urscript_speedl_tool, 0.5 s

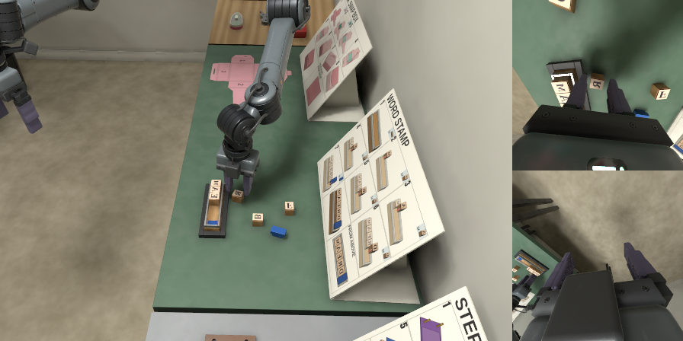R -514 531 672, 0 100 0, -89 0 45, 94. L -35 747 672, 0 100 0, 96 0 -29, 38. Base. Camera 1552, 1 71 70, 100 -1 0

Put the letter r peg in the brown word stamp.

speedl(in_tool([0.000, 0.000, 0.000, 0.00, 0.00, 0.00]), a=5) # right
rq_move(0) # right
speedl(in_tool([0.000, 0.000, 0.029, 0.00, 0.00, 0.00]), a=5) # left
rq_move(152) # left
set_base([0.000, 0.000, 0.000])
